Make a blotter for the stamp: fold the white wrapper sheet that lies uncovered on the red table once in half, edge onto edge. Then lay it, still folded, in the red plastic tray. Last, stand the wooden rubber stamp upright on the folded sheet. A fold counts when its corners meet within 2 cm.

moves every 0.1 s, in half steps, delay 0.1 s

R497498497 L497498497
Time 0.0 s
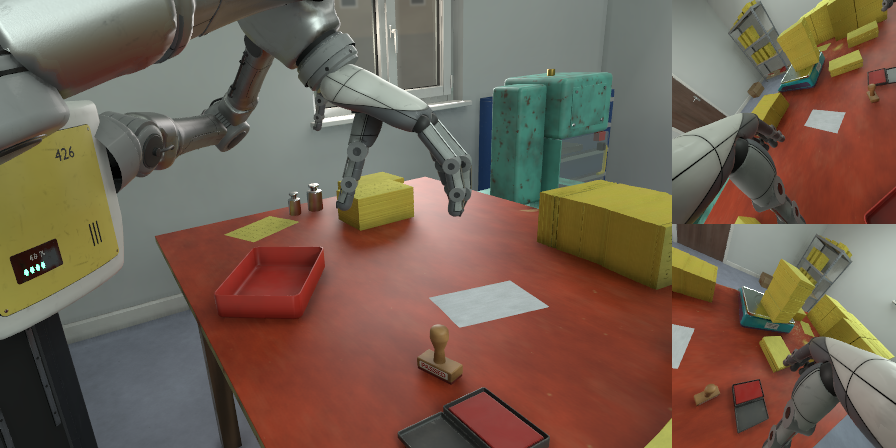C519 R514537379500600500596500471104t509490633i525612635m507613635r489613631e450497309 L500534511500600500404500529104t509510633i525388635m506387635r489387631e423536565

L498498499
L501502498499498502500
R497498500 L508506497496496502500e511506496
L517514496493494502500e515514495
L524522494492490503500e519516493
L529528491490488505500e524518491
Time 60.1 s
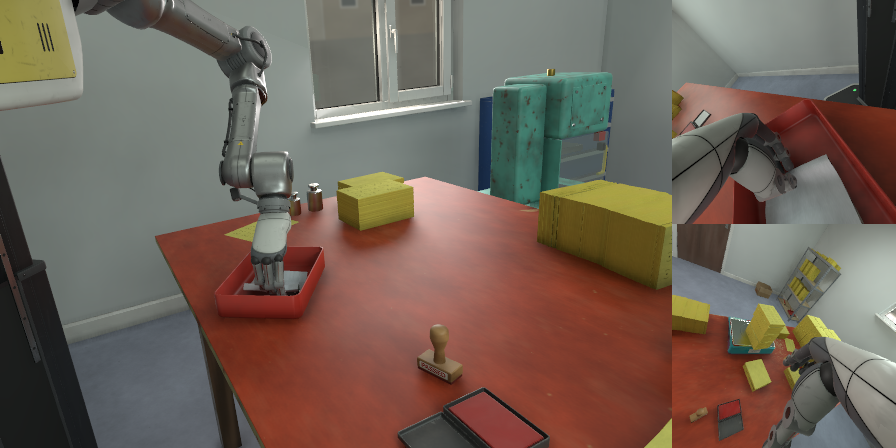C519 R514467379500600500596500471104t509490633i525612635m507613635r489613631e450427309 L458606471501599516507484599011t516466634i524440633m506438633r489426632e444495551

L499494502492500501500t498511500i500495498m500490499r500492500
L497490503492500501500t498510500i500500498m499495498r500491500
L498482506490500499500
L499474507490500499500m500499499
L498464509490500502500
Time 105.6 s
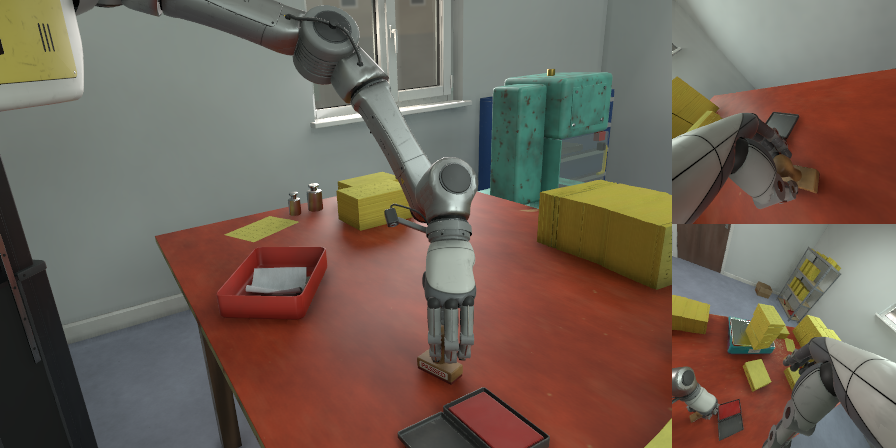C519 R514467379500600500596500471104t509490633i525612635m507613635r489613631e450427309 L530601403500600499512501599031t515473634i525427635m506425635r489426631e493494478

Lt501496500i500505500m500504500r500505500
Li500505500m500504500r500505500
Lt501496500i500505500m500504500r500505500
Lt501496500i500505500m500504500r500505500
Li500505500m500505500r500505500
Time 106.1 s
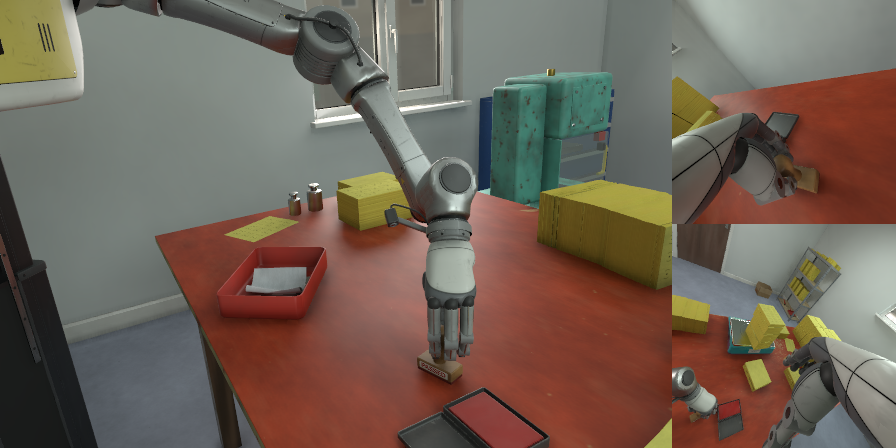C519 R514467379500600500596500471104t509490633i525612635m507613635r489613631e450427309 L530601403500600499512501599018t515468634i525435635m506432635r489434631e493494478

Lt500501500m500505500r500505500
Li500500499m500505500r500505500
Lm500505500r500505500
Li500499500m500505500r500504500
Lm500505500
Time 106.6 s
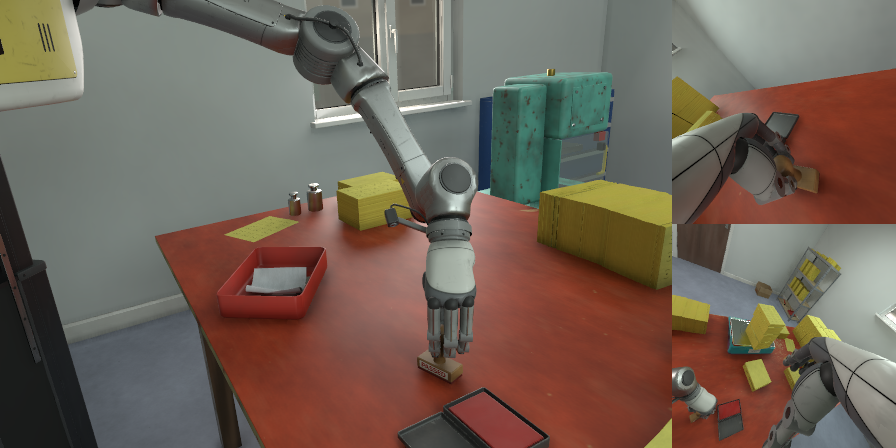C519 R514467379500600500596500471104t509490633i525612635m507613635r489613631e450427309 L530601403500600499512501599014t515468634i525437635m506439635r489442631e493494478

Lt500498500m501500500r499500500
Lt501493499i499503499m500500499r500499500
Lt501492498m500500499
Lt500494498
Lt500494498i499504498m500502499
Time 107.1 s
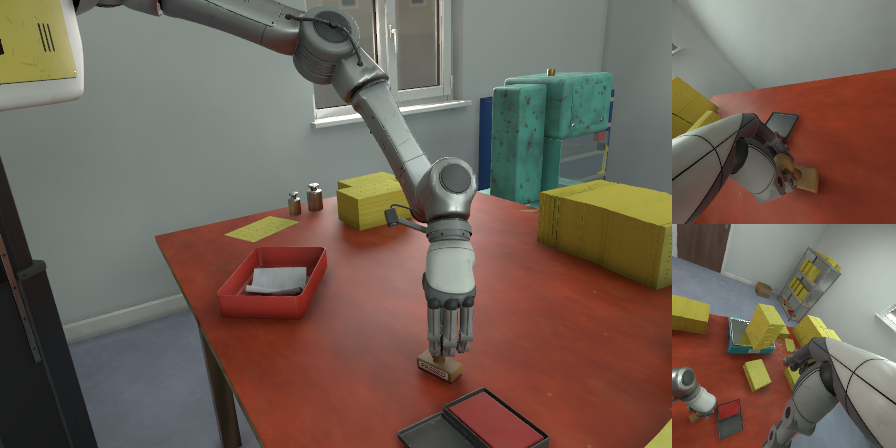C519 R514467379500600500596500471104t509490633i525612635m507613635r489613631e450427309 L530601403500600499512501599010t516466634i525437636m507442635r489444631e493494478

Lt500494499i499506498
Lt500494499
Lt500493498r500501500
Lt500492498i499507498m500502499
L497492500t500491498m500503499
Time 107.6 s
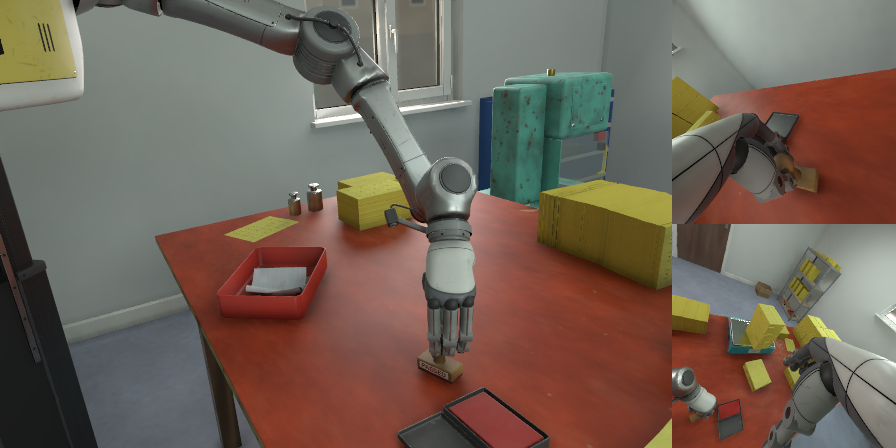C519 R514467379500600500596500471104t509490633i525612635m507613635r489613631e450427309 L530601403500600499512501599009t516465634i525437635m507442635r489444631e493494478

L497468500t500491498
L497440500500498500500t500491498r500501500
L492418506500494500500t500490497i499508497
L481410515500490500500t499490497i499508497m500502499
L467418535500488500500t499490497
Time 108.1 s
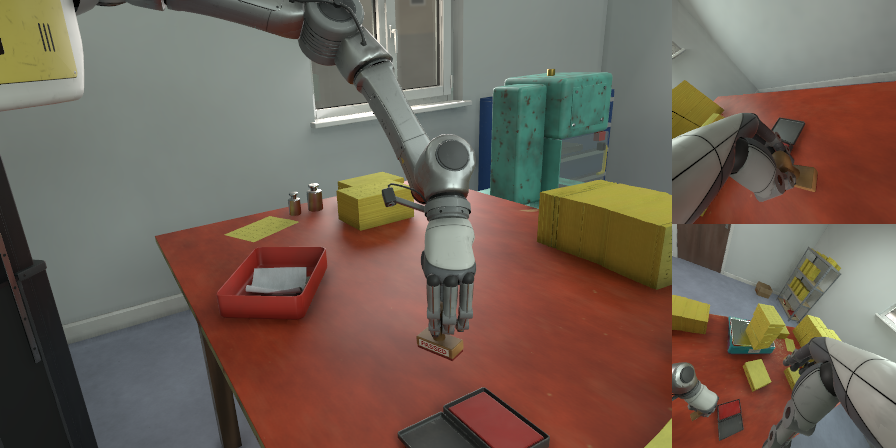C519 R514468379500600500596500471104t509490633i525612635m507613635r489613631e450427309 L530590404500600499510501599005t516463634i525438635m507444634r489445631e496484483

L451434553500488500500t499490497m499503499r500501500
L438460568500486503500t499490497
L431482575500484503500t499490497m500502500
L430494577499482502500t499490497i499509497
L429498576499482502500t499490497
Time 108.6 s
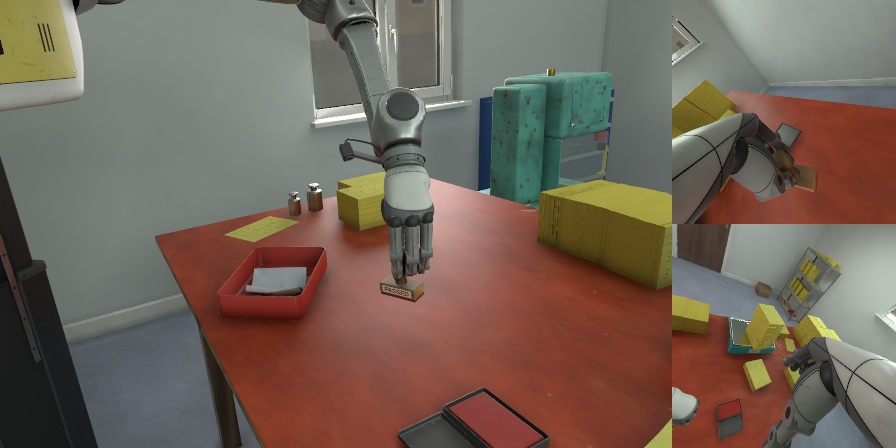C519 R514467379500600500596500471104t509490633i525612635m507613635r489613631e450427309 L517575419501600499497501600004t516463634i525438635m506446634r489446631e494467504

L429500576502482501500t499489497
L429500576502482501500t499489497r500501500
L429500576502482501500t498489497
L427498577500482500500t498489497
L427498577499482502500t498490497
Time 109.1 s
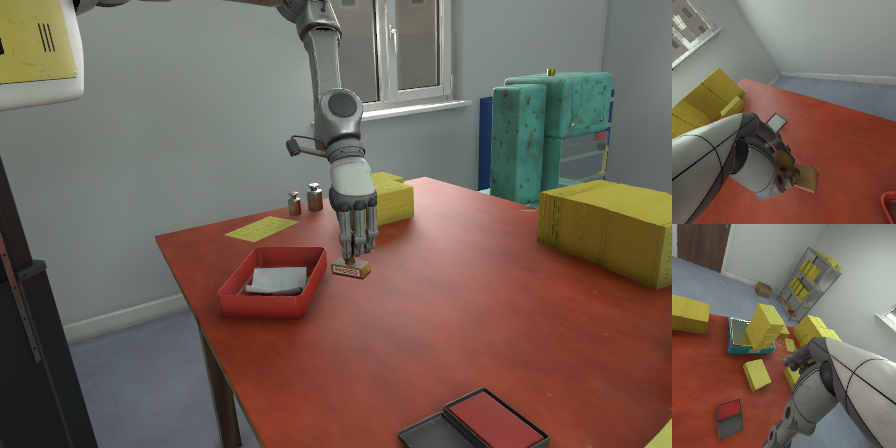C519 R514467379500600500596500471104t509490633i525612635m507613635r489613631e450427309 L500575438500600499481501598003t516462634i526439635m507446634r489447631e482466527

L430500577499482502500t498490497
L429500576500484500500t498490497
L429500576500484500500t498490497
L429500576502484501500t498490497e419496556
L429502576502486501500t498490497e417490552
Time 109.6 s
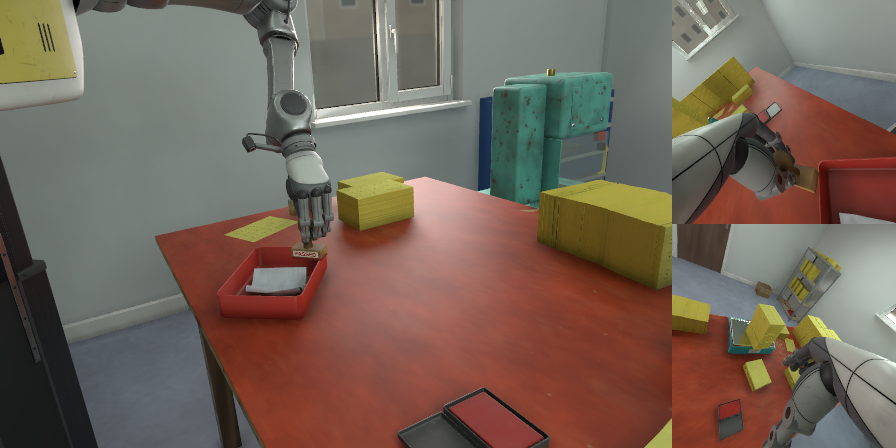C519 R514467379500600500596500471104t509490633i525612635m507613635r489613631e450427309 L479575461500600499463501593003t516462634i526439635m507446634r489447631e459467549

L431510573500488500500t498490497e414498547
L437522569500490500500t498490497e413508541
L450538554t498490497e428524530
L464550538t497490497e446544516
L479550521t497490497
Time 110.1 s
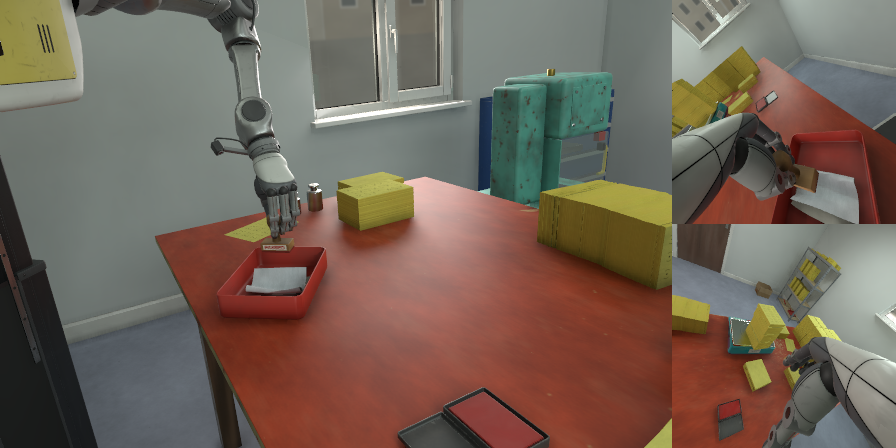C519 R514467379500600500596500471104t509490633i525612635m507613635r489613631e450427309 L463580480501600500454501589003t516462634i526439635m507446634r489447631e437468561

L491542508t497490497
L496522502t497490497
L497506500t497490497
L497498497t497490497i497510497
Lt497490497
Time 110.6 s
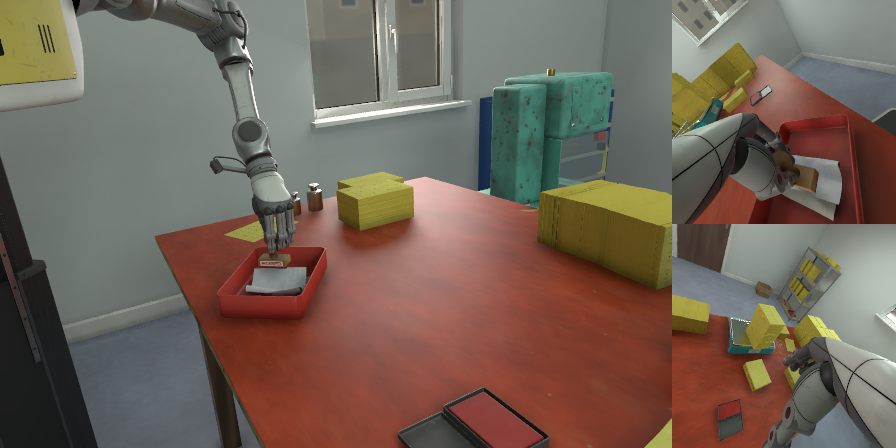C519 R515468379500600500596500471104t509490633i525612635m507613635r489613631e450427309 L460589483500600500454500589003t516462634i526439635m507446634r489447631e430477562

Lt497490497
L498500499t497489497
L498510499t497489496
L499522502t497489496
L499524504t497489496
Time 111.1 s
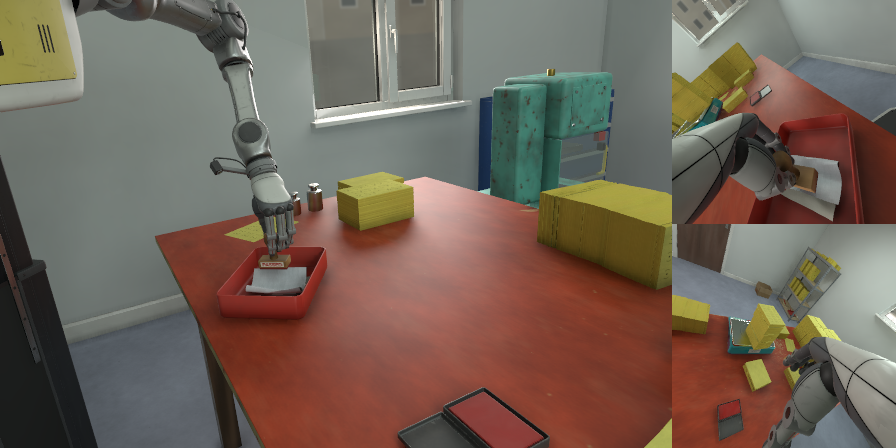C519 R514467379500600500596500471104t509490633i525612635m507613635r489613631e450427309 L460590483500600500454500589004t516462634i525438636m506446634r489447631e430478562

L499522507t496489496
L499520510t496489496
L499518507t496489496
L499516507t496489496
L497514503t496489496
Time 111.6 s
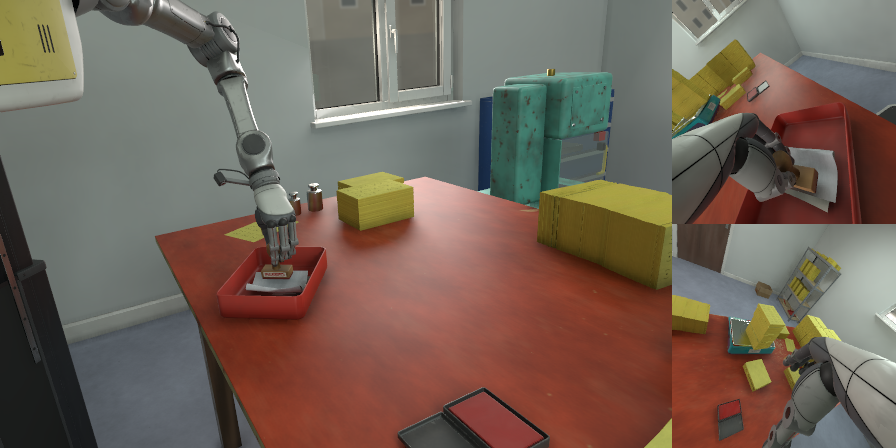C519 R514467379500600500596500471104t509490633i525612635m507613635r489613631e450427309 L460596485500600500454500589004t516463634i525439636m506447634r489447631e424485562

L499512502t496489497
L498510499t496489497
Lt495489497
L498500499t495489496m500499500
Lt495489496
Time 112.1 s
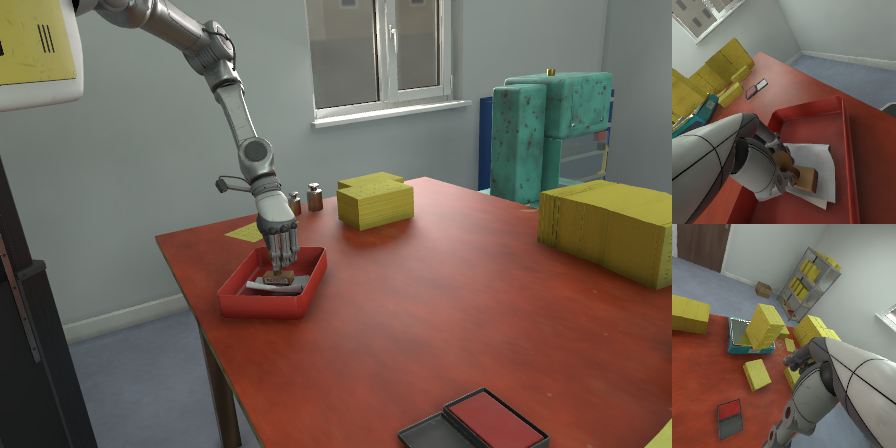C519 R514467379500600500596500471104t509490633i525612635m507613635r489613631e450427309 L461600485500600500454500589004t516463634i525439636m506447634r489447631e421489561

Lt495489496
Lt495489497
Lt496492498i499507498
Lt499497499i500502499
Lt500500499i500499500
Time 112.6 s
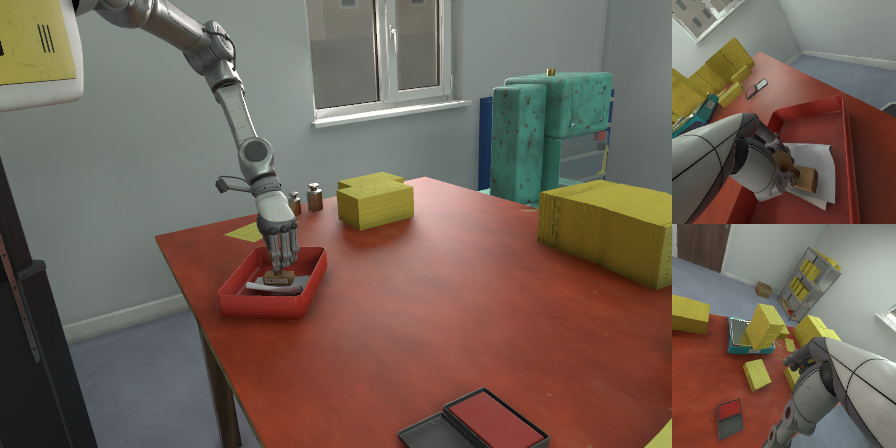C519 R514467379500600500596500471104t509490633i525612635m507613635r489613631e450427309 L461600485500600500454500589004t516463634i525439636m506446634r489447631e421489561

Lt500501500m500499500r500499500
Lt500501500r500498500
Lt500501500i500499500m500498500r500498500
Lt500503500i500497500m500496500r500496500
Lt499506500i500492499m500489500r500492500
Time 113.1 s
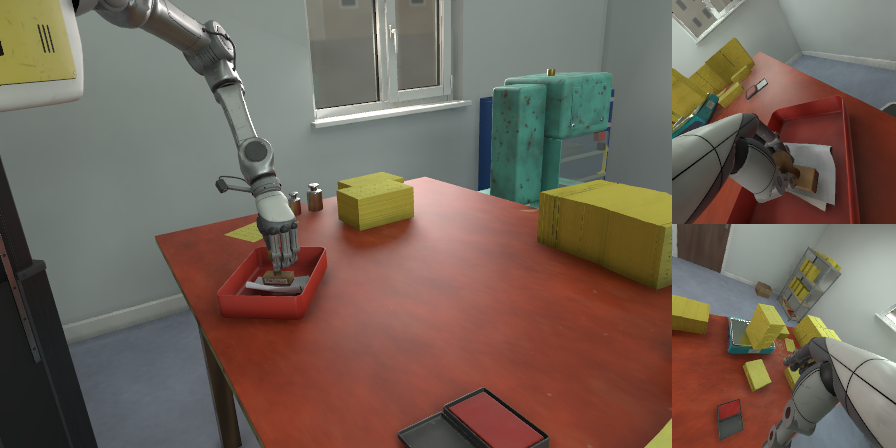C519 R514467379500600500596500471104t509490633i525612635m507613635r489613631e450427309 L461600485500600500454500589008t516465634i525437636m506445634r489446631e421489561

Lt499509500i500491499m500486500r500486500
Lt498511500i500490500m500486501r500484500
Lt498511500i500490500m500486501r500482500
Lt499509500i500492500m500488501r500486500
Lt499504500i500495500r500492500
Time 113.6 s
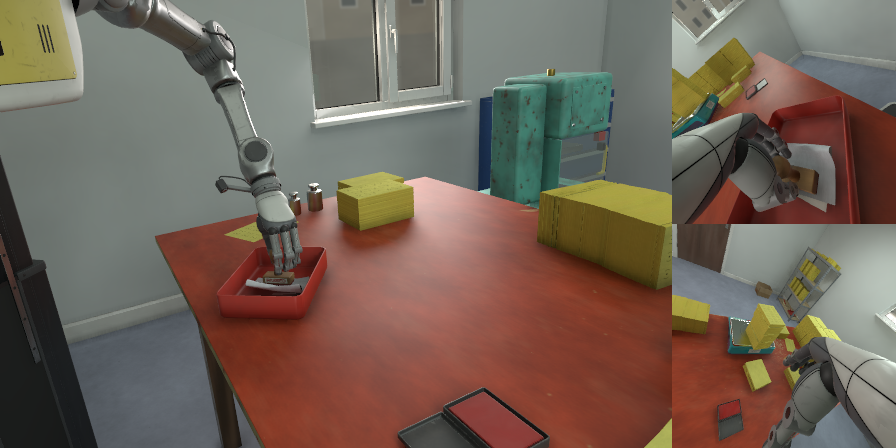C519 R514467379500600500596500471104t509490633i525612635m507613635r489613631e450427309 L461600485500600500454500589037t514478634i525423635m506426635r489426631e421489561

hold
L497494500t500498500
L497476500
L498454499
L498434499
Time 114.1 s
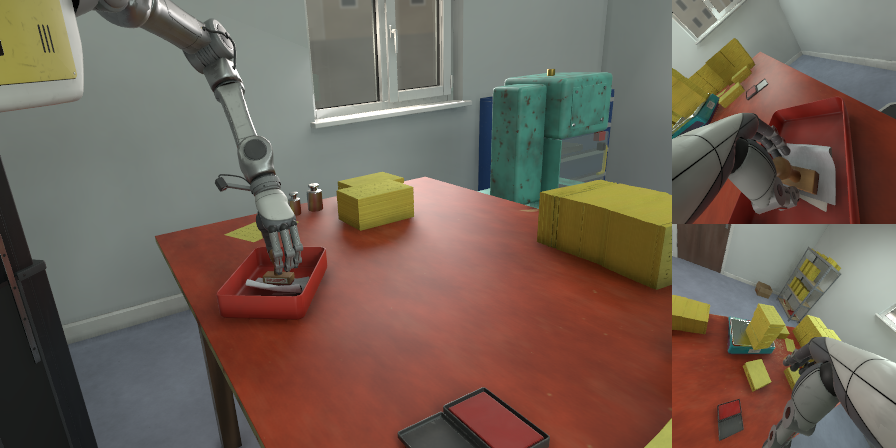C519 R514467379500600500596500471104t509490633i525612635m507613635r489613631e450427309 L461598486500600500454500589046t514480634i525419635m506418635r489418631e422487562

L497420500
L493410505
L492404509
L488412514
L486424517
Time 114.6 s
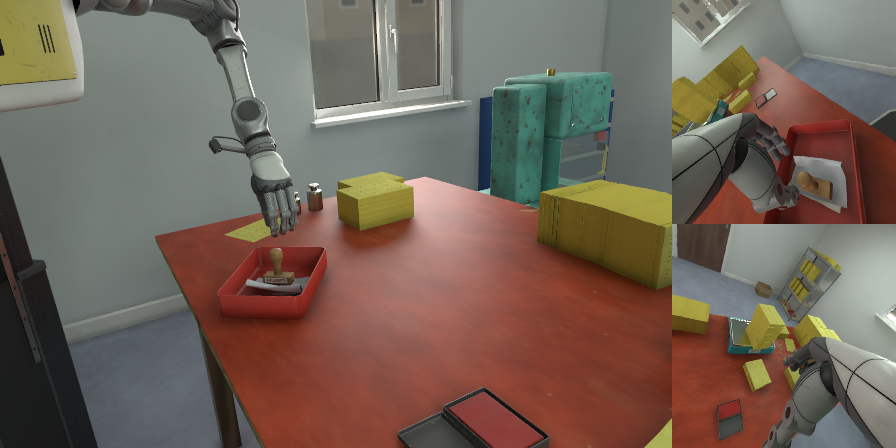C519 R515468379500600500596500471104t509490633i525612635m507613635r489613631e450427309 L460576487500600500454500589045t514480634i525419635m506418635r489418631e426465565

L484434521
L484444521
L490464515
L495484506
L499496502
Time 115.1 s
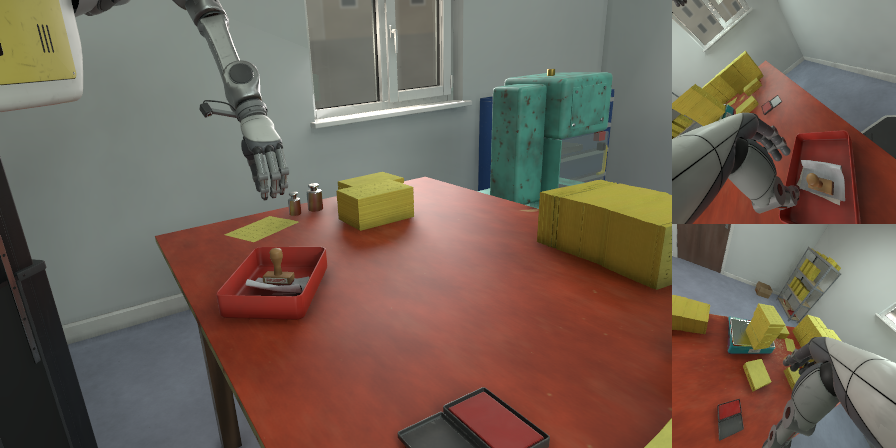C519 R514467379500600500596500471104t509490633i525612635m507613635r489613631e450427309 L457560492500600500454500589045t514480634i525419635m506418635r489418631e414451567

hold
hold
hold
hold
L494496500
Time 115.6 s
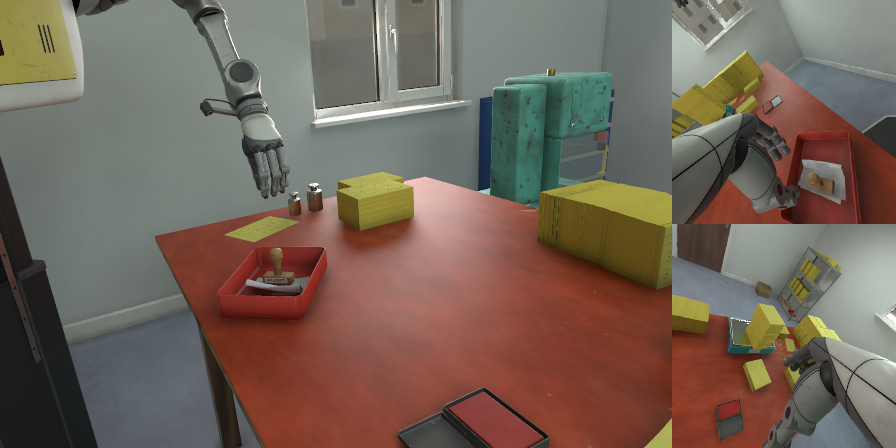C519 R514468379500600500596500471104t509490633i525612635m507613635r489613631e450427309 L457560492500600500454500589045t514480634i525419635m506418635r489418631e414450567

hold
hold
hold
hold
hold
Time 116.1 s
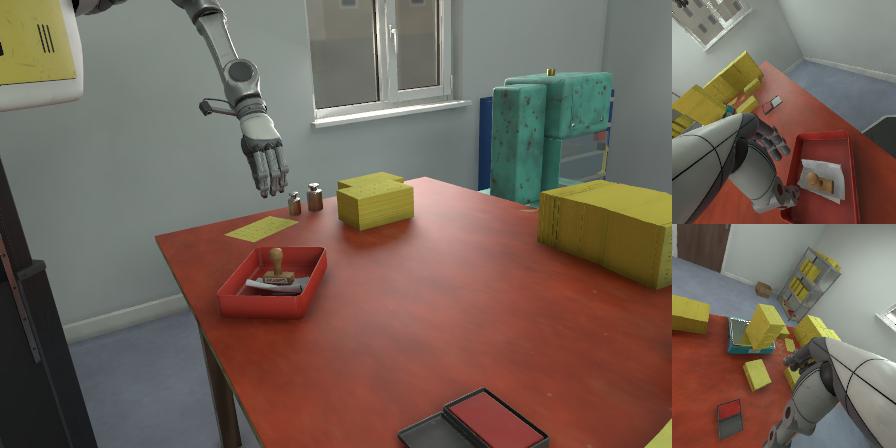C519 R514467379500600500596500471104t509490633i525612635m507613635r489613631e450427309 L457560492500600500454500589045t514480634i525419635m506418635r489418631e413450567

hold
hold
hold
hold
hold
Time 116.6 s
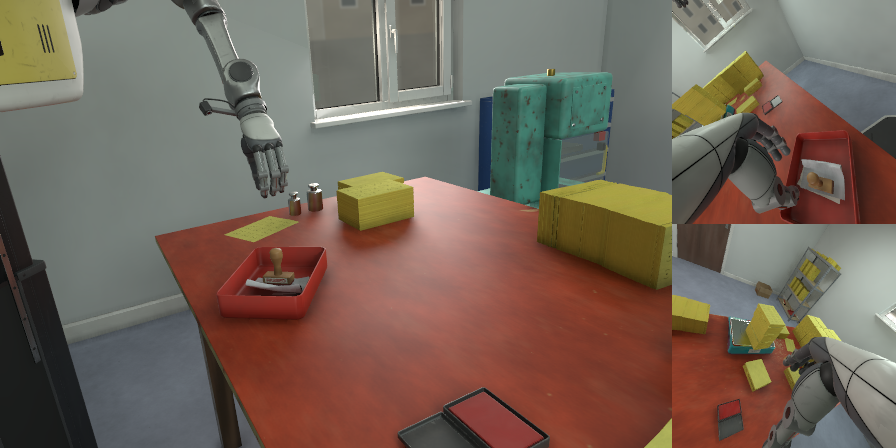C519 R514467379500600500596500471104t509490633i525612635m507613635r489613631e450427309 L457560492500600500454500589045t514480634i525419635m506418635r489418631e413450567

done
